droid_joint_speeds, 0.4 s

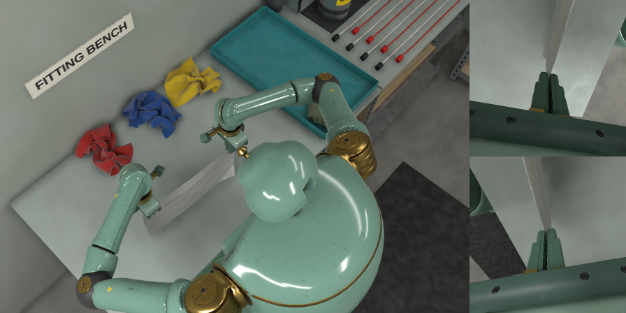R joints 65 43 -73 113 106 -114 17, 430 -152 966, 1 -1 -100, 100 -7 1, 2. L joints 69 35 -74 105 108 -119 12, 459 176 966, 0 0 -100, -100 8 0, 2. Torso joints 393. Base. Camera -127 427 2330, 34 -36 -87, -73 -69 1

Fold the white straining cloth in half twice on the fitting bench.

[0.00, 0.10, -0.03, 0.22, 0.00, -0.01, 0.06, 0.96, 0.01, 0.11, -0.10, 0.38, 0.01, 0.01, 0.37, 0.95, 0.000, 0.000, 0.000, 0.000]
